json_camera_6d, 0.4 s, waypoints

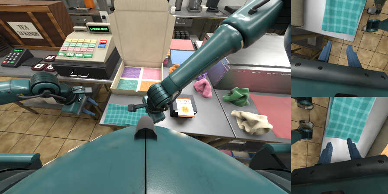R 20 90 473, -10 45 89, -39 -84 38, 40. L -256 59 475, 23 46 86, -10 89 -45, 40. Base. Head 0 52. Camera 495, 0 -62 -79
{"right": {"position": [0.020, 0.090, 0.473], "rotation": [-0.913, 0.309, -0.265, -0.394, -0.836, 0.382], "gripper": 0.040}, "left": {"position": [-0.256, 0.059, 0.475], "rotation": [0.969, -0.019, -0.248, -0.097, 0.890, -0.446], "gripper": 0.040}, "base": [0.000, 0.000, 0.000], "head": [0.001, 0.908]}

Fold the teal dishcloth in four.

{"right": {"position": [0.005, 0.070, 0.463], "rotation": [-0.768, 0.507, -0.392, -0.641, -0.606, 0.472], "gripper": 0.040}, "left": {"position": [-0.266, 0.032, 0.459], "rotation": [0.973, -0.050, -0.225, -0.100, 0.787, -0.609], "gripper": 0.040}, "base": [0.000, 0.000, 0.000], "head": [-0.002, 0.906]}
